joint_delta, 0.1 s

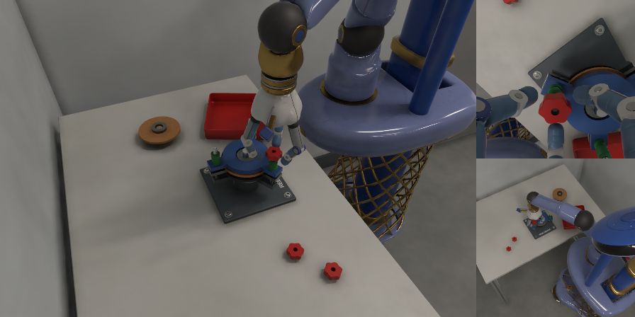R joints -73 25 -47 98 20 65 85, 421 267 146, 0 0 -100, 42 -91 0, 42, tips 0 -29 146, 25 14 146, -25 15 147. Torso joints 498. Camera 673 758 647, -25 -68 -69, -94 35 -1

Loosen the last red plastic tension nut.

R462521442500535511735493t500505500i495498500m504496500
